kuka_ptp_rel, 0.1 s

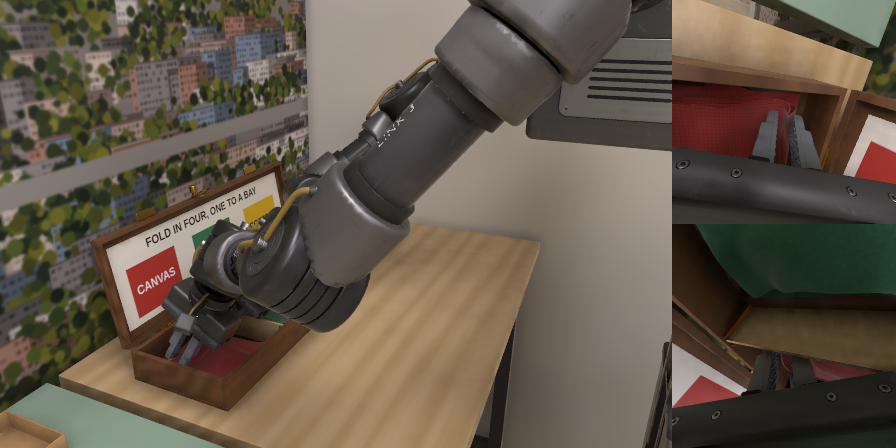R joints 54 -10 -106 32 -17 -11 35, 627 88 30, 47 40 -79, -87 10 -48, 16. L joints 35 15 -56 63 -19 -59 -20, 626 179 29, 48 12 -87, 88 -2 48, 16. Torso joints 944. Base. Camera 42 770 553, 42 -83 -35, -89 -45 -1

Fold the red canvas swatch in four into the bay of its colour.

R: PTP_REL {A1 0.03, A2 0.10, A3 0.01, A4 0.24, A5 0.01, A6 -0.13, A7 0.03}
R: GRIP(16.1)
L: PTP_REL {A1 -0.02, A2 0.02, A3 0.00, A4 0.09, A5 0.00, A6 -0.06, A7 0.02}
L: GRIP(15.7)
